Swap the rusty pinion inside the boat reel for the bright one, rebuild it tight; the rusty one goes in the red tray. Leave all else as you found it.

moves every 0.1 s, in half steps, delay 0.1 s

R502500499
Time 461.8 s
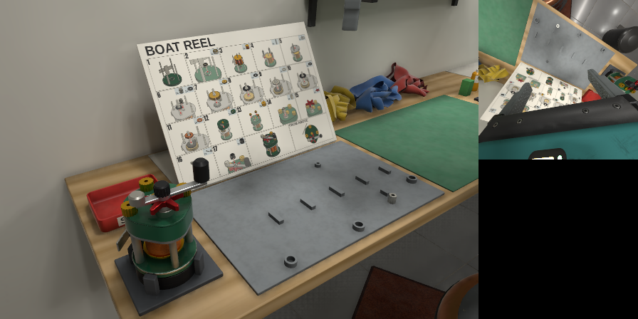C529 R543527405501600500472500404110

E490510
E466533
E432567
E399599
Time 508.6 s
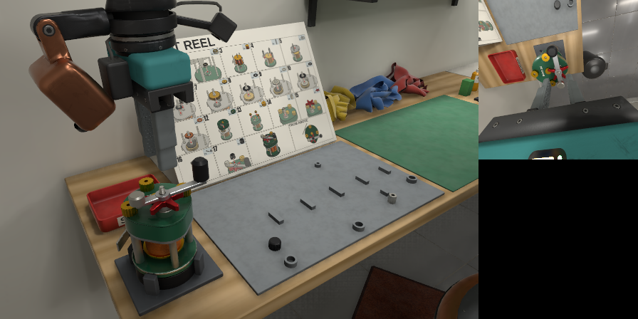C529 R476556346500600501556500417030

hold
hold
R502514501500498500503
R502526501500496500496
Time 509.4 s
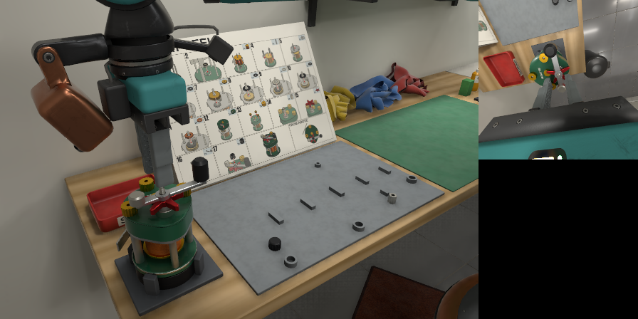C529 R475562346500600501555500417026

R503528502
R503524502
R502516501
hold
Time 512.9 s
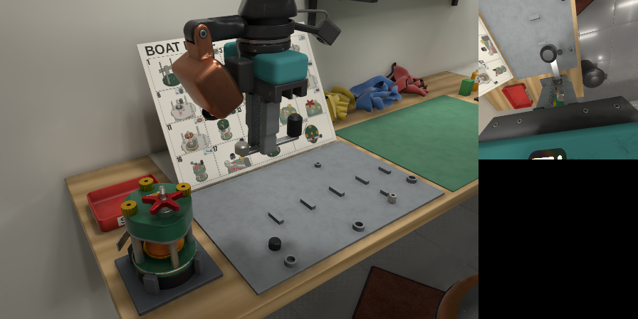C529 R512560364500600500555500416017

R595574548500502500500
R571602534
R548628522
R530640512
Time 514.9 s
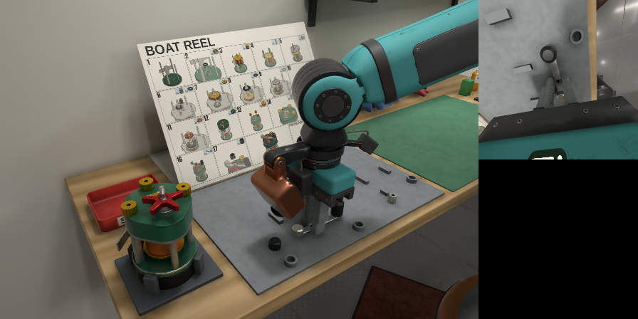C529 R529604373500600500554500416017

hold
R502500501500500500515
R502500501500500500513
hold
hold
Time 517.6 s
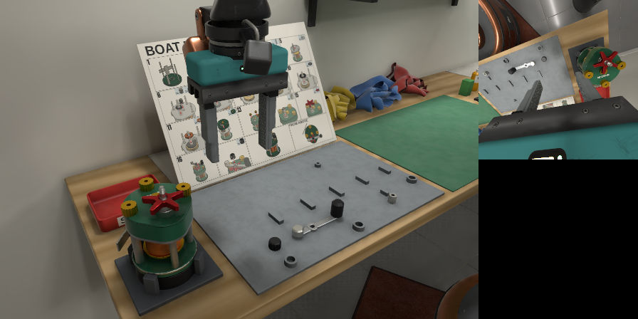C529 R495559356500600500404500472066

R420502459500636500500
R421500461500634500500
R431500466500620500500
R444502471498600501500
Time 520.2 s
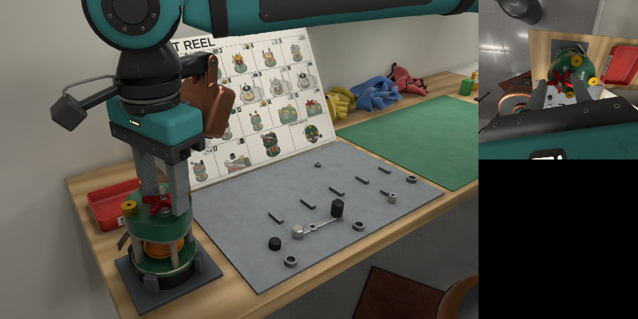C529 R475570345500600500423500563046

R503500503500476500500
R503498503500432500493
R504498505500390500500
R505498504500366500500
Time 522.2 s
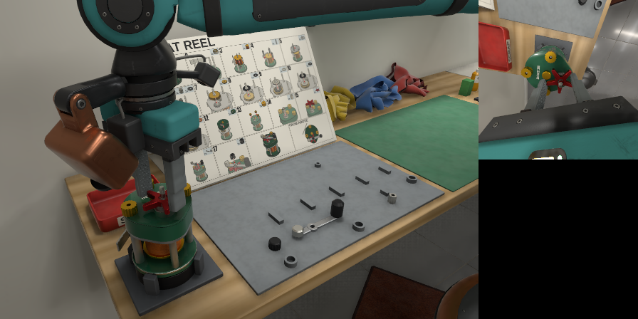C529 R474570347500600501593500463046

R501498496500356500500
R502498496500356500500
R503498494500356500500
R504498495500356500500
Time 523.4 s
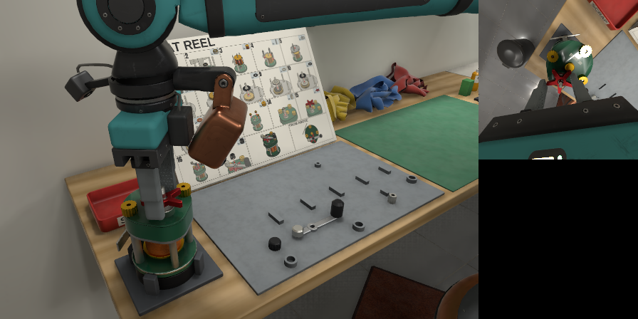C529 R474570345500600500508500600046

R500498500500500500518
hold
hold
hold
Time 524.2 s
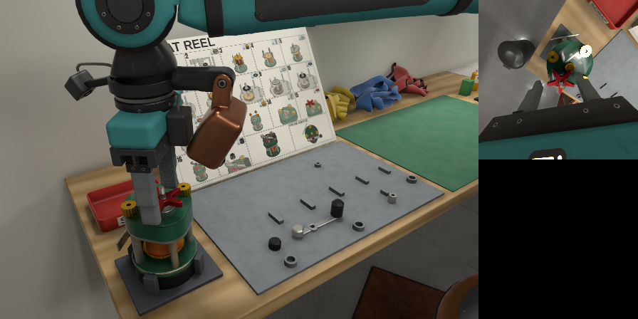C529 R474570345499600500514500599064

R502500506500636500500
R504500503500640500500
R503500500498642501500
R504500501499642502500
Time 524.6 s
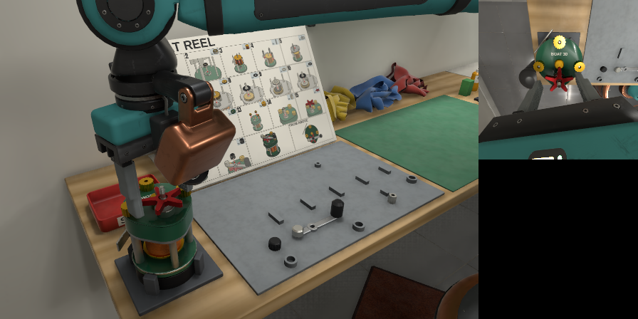C529 R474569346500600501576500565064

R503500502499642502500
R504500501500642500500
R502502500500642500500
R502502500500642500500
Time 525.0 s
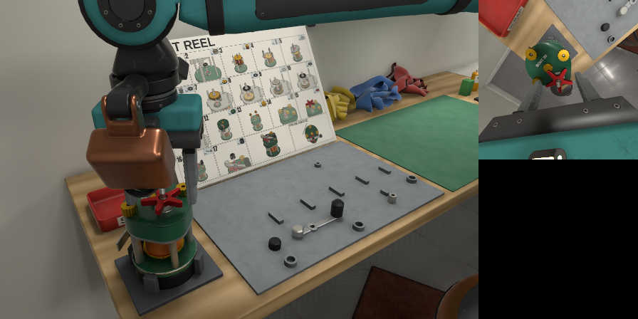C529 R475569346500600501600500490064

R503500501501642502500
R504500503499642503500
R504500502500642503500
R504500501499642502500
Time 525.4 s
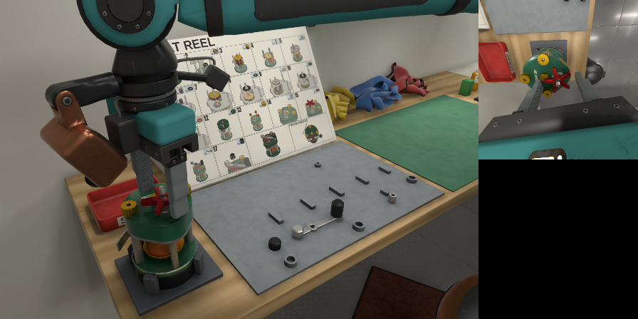C529 R475570346500600501562500421064

R504500502500642500500
R502500501500642500500
R502500502500642500500
R502500502500642500500
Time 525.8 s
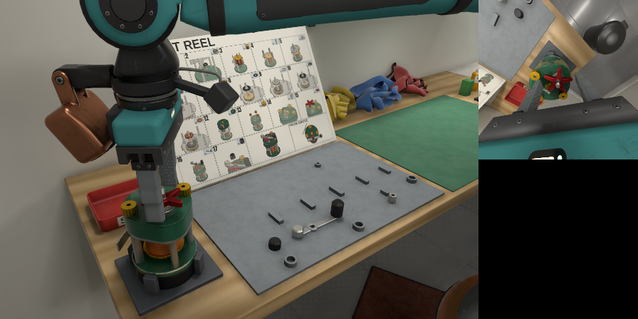C529 R475570345500600500486500401064

R503498501500642500500
R503498501500642500500
R503498500500642500500
R502500501500642500500
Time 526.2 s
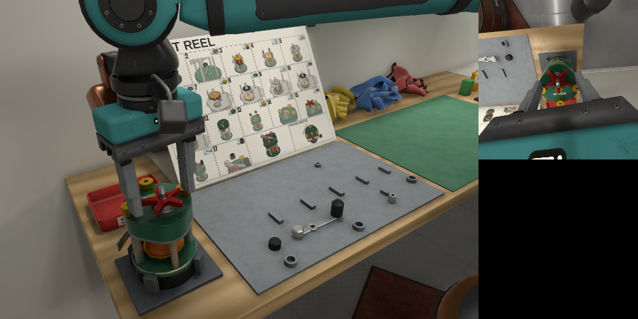C529 R475569345500600500413500450064

R504500502500642500500
R502502500500642500500
R502502502500642500496
R499500504500642500500
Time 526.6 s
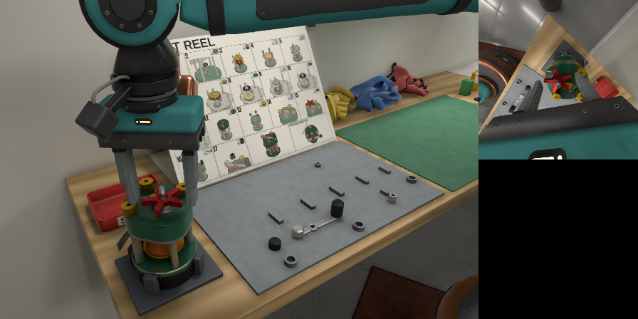C529 R474570345500600499404500528062

R497500508500634500500
R498498508500598500500
hold
hold
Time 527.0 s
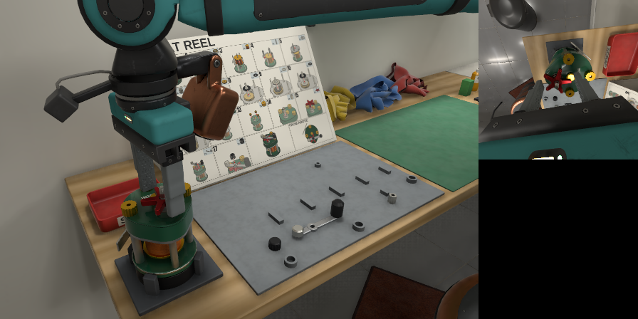C529 R473570346500600500440500580060

hold
hold
hold
R502500501500500500480
hold
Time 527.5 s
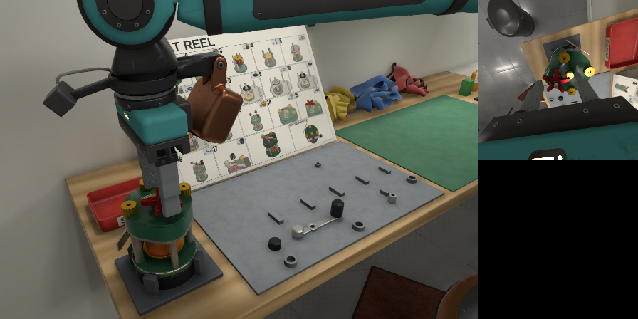C529 R473569346500600500448500585060

hold
hold
R503500499499476502500
R501502498499434502493
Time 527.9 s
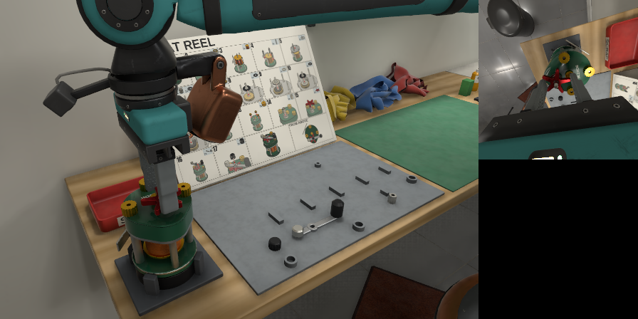C529 R473569346500600500448500585046

R499502497500394500500
R500500497500370500504
R500502497500360500500
R501502497500358500500
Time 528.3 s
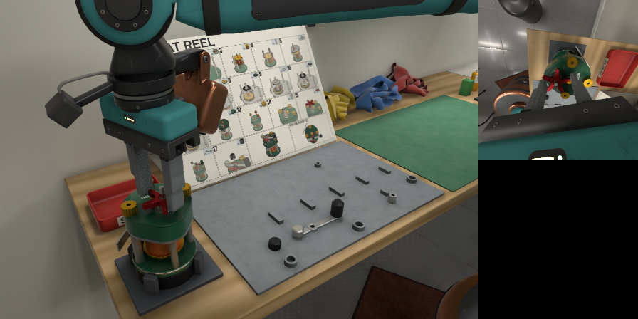C529 R473569346500600500410500543046

R501502497500358500500
R501500496500358500500
R502500496500358500500
R503500497500358500500
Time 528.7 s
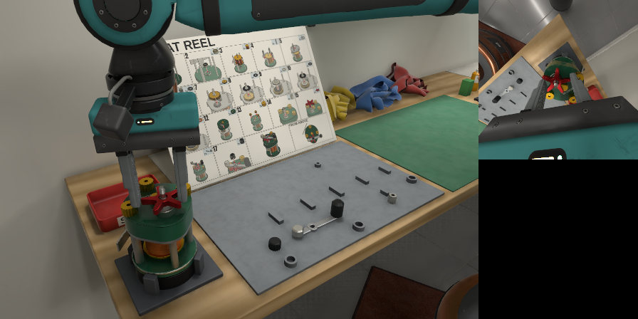C529 R474569345500600500403500474046

R504500497500358500500
R504500498500358500500
R504500499500358500500
R504500500500358500500
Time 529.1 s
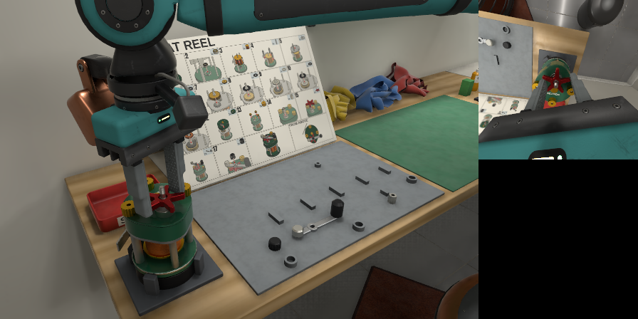C529 R475569344501600500452500412046

R504502501500358500500
R504500504500358502500
R504500502500356502500
R503500503499356502500
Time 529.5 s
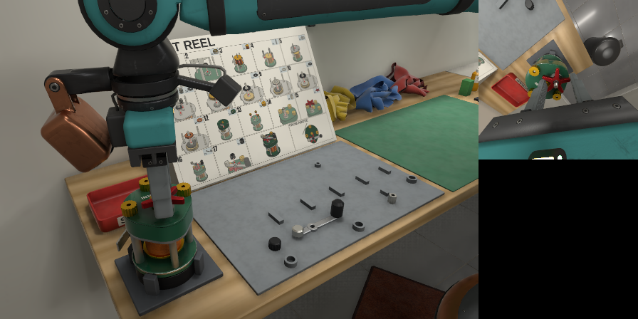C529 R476569345501600501530500405046

R503500504499358502500
R502500504499358502500
R501500504500358500500
R500500504500358500500
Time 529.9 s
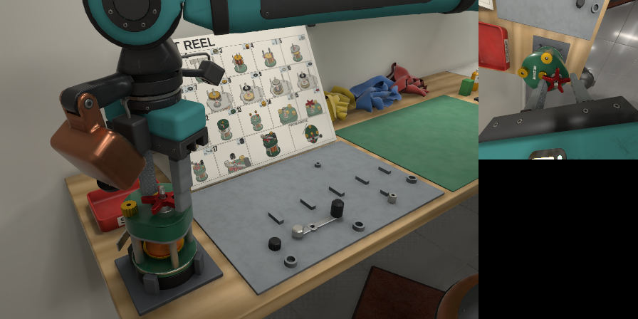C529 R476569346500600501594500465046

R499502504500358500500
R498502504500358500500
R499502504500358500500
R499502504500358500500
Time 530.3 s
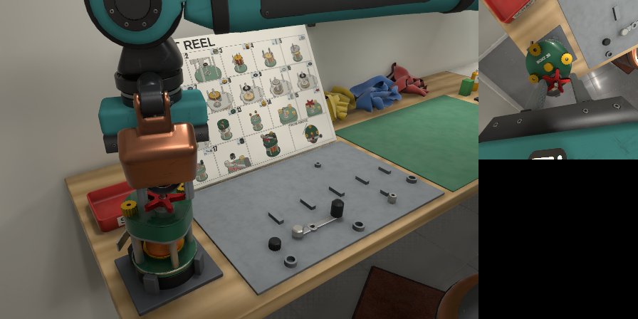C529 R476569347500600501594500534046

R498502503500356500500
R497502503500356500500
R497502502500382500500
R499502503500426500500
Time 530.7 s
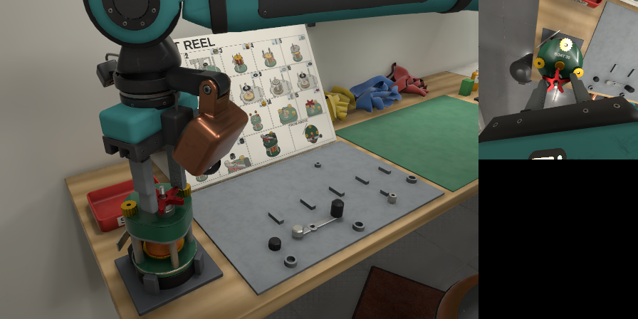C529 R474569347499600500540500592046

R500502502500466500500
R502502502500488500500
hold
hold
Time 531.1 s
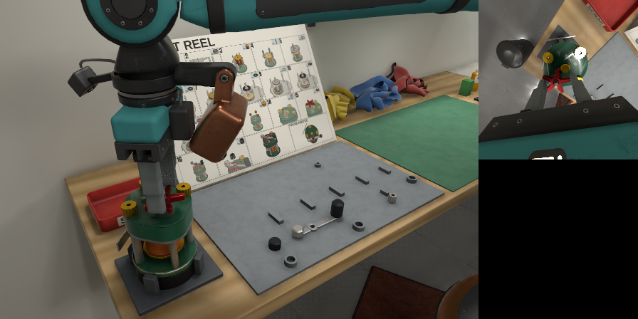C529 R474569347499600500508500600046

hold
R502502502500500500518
hold
hold
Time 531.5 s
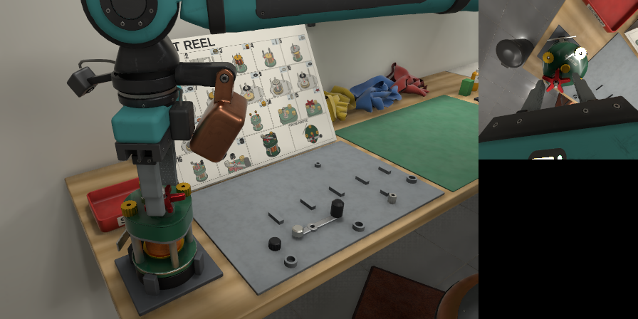C529 R474569347499600500507500600063

hold
R504498500500508500500
R504498496500546500500
R501500492500588500500
R501500494500622500500
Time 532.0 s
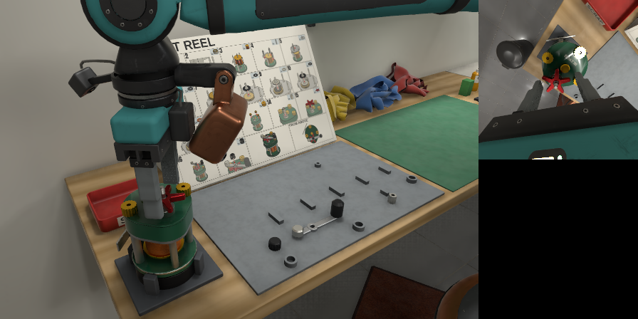C529 R474569347499600500520500598064

R501500498498638501500
R504500500498644501500
R504500502498648501500
R504500501500648500500
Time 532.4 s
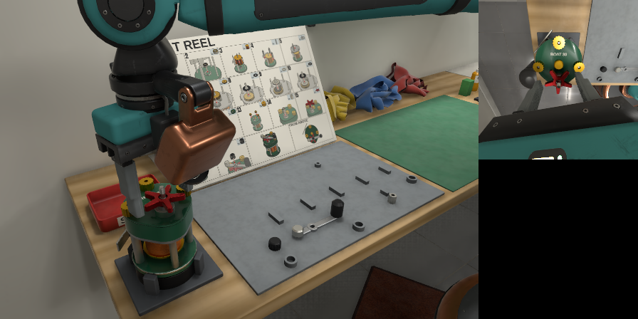C529 R474569346500600500582500557064

R502500501500648500500
R502500501500648500500
R502500500500648502500
R502498502500646502500
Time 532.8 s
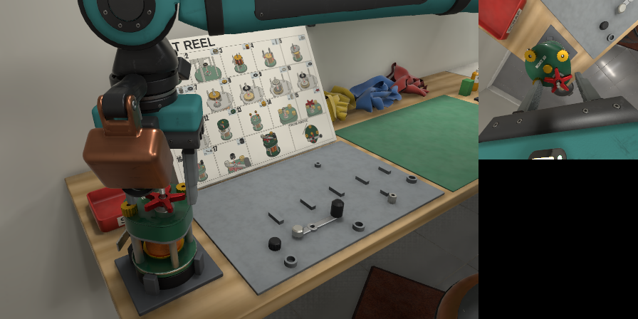C529 R475570346500600501597500476064

R503498501501646502500
R503500501500646500500
R503500500500648500500
R503500499499648502500
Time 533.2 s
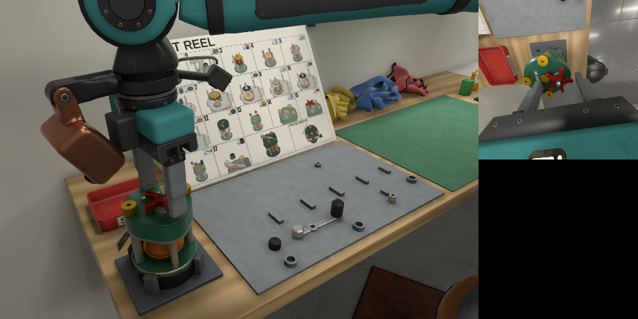C529 R475569346501600501548500412064

R502500501499648502500
R502500500500648502500
R502500502500648500500
R502500501500646500500
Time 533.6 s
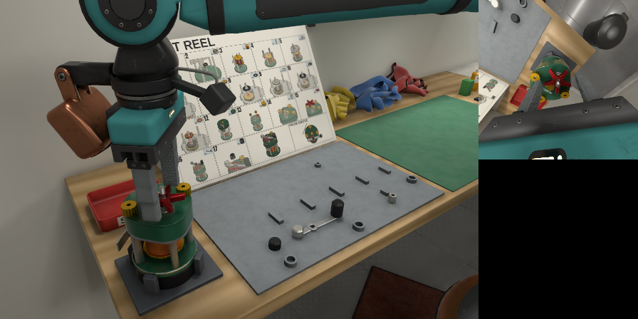C529 R475569345500600500476500403064

R503500501500646500500
R503500500500646500500
R503500500500648500496
R499500502500648500500
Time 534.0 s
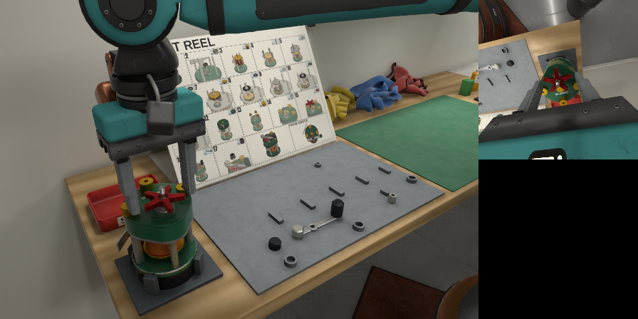C529 R475569345500600500412500452064

R494500505500642500500
R496500506500606500500
R499500504500560500500
R501500502
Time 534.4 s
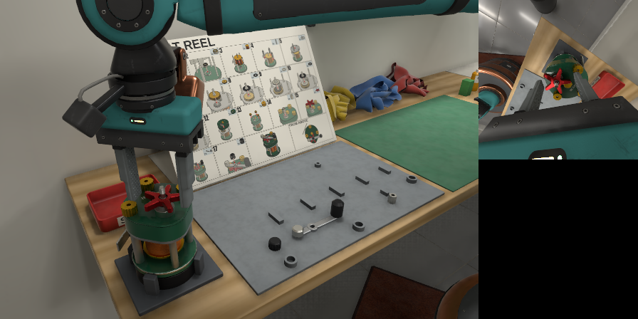C529 R473569345500600500404500528060

hold
hold
hold
hold
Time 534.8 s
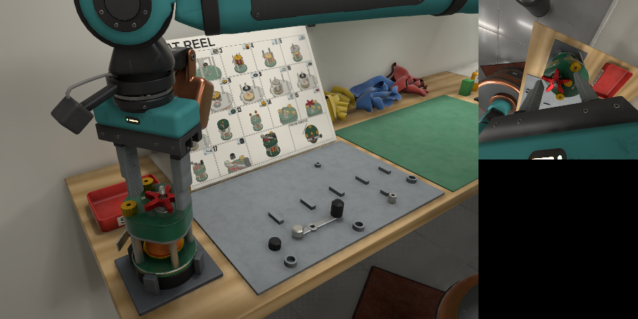C529 R473569346500600500408500538060

hold
R503500501500500500480
hold
hold
hold
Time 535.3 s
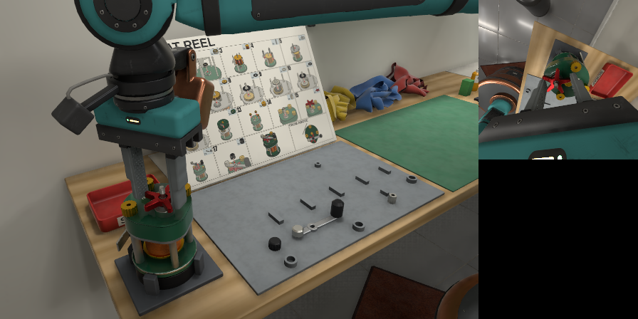C529 R473569345500600500408500538046

R501500502500480500500
R502500499500436500493
R501500497500394500500
R501502498500366500504
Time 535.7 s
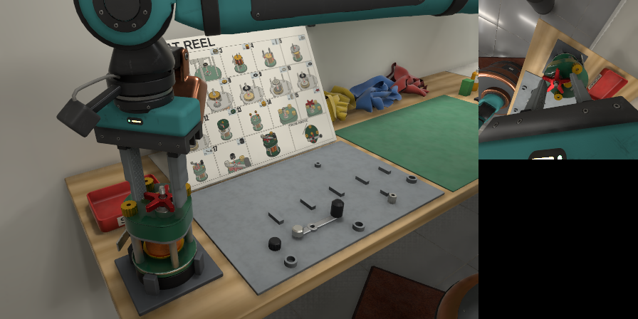C529 R473569345500600500402500520046

R502502496500356500500
R502502496500352500500
R503500497500352500500
R504500497500350500500
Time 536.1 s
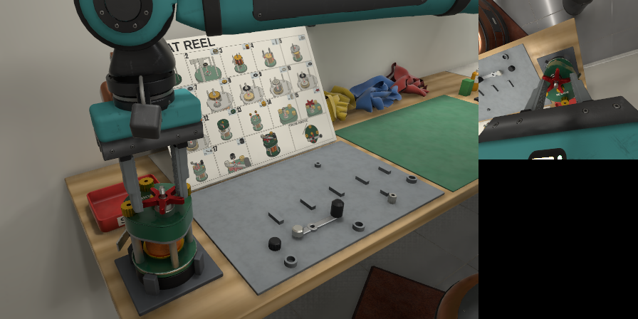C529 R474569344500600500424500436046

R504500498500350500500
R504500499500350500500
R504500500500352500500
R504500501500352500500
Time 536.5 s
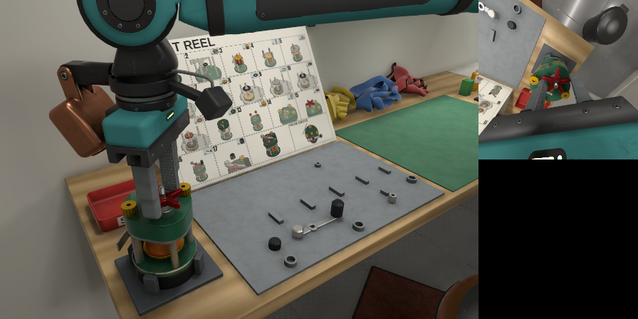C529 R475569344501600500487500401046

R504500502500352500500
R504500503500354500500
R505500504499356502500
R504500505499358502500
